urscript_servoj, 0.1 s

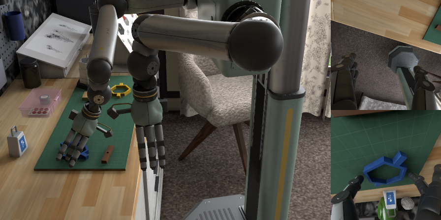R joints 91 -4 -120 80 -66 -21 105, 598 16 32, 45 -13 -88, 32 95 3, 105, tips 0 -62 145, 23 102 129, 0 61 147, -23 101 131. L joints 138 69 -131 134 -82 14 -120, 379 341 215, 0 0 -100, 0 -100 0, 126, tips 0 76 145, 23 -74 147, 0 -74 147, -23 -74 147. Torso joints 683. Base. Camera 470 1270 841, -13 -86 -49, -99 17 -3
servoj([1.5958, -0.0648, -2.0982, 1.3976, -1.1459, -0.3680, 1.8318]) # right
rq_move(42) # right
set_thumb([0.000, -0.062, 0.145]) # right
set_index([0.023, 0.102, 0.129]) # right
set_middle([0.000, 0.061, 0.147]) # right
set_ring([-0.023, 0.101, 0.131]) # right
servoj([2.4041, 1.1966, -2.2901, 2.3322, -1.4349, 0.2495, -2.0937]) # left
rq_move(0) # left
set_thumb([0.000, 0.076, 0.145]) # left
set_index([0.023, -0.074, 0.147]) # left
set_middle([0.000, -0.074, 0.147]) # left
set_ring([-0.023, -0.074, 0.147]) # left
set_torso([0.683])
set_base([0.000, 0.000, 0.0000])

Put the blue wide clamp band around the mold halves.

servoj([1.5878, -0.0677, -2.1017, 1.3916, -1.1408, -0.3734, 1.8289]) # right
rq_move(41) # right
set_thumb([0.000, -0.063, 0.145]) # right
set_ring([-0.023, 0.103, 0.129]) # right
set_base([0.000, 0.000, 0.0001])
